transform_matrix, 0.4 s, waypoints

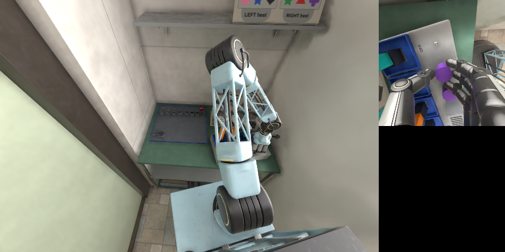R 398 -377 116, -2 -5 -100, -92 40 0, 37, tips 0 -27 175, 30 17 176, 0 34 180, -30 17 176. Base. Camera 15 186 951, 62 -14 -77, -22 -98 0
matrix: -0.401 -0.916 -0.020 0.398 -0.915 0.401 -0.046 -0.377 0.050 0.000 -0.999 0.116; gripper: 0.037; thumb: 0.000 -0.027 0.175; index: 0.030 0.017 0.176; middle: 0.000 0.034 0.180; ring: -0.030 0.017 0.176
base: 0.000 0.000 0.000

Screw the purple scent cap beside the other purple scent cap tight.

matrix: -0.405 -0.914 -0.020 0.398 -0.913 0.406 -0.045 -0.377 0.049 0.000 -0.999 0.115; gripper: 0.049; thumb: 0.000 -0.035 0.175; index: 0.030 0.026 0.177; middle: 0.000 0.040 0.179; ring: -0.030 0.026 0.177
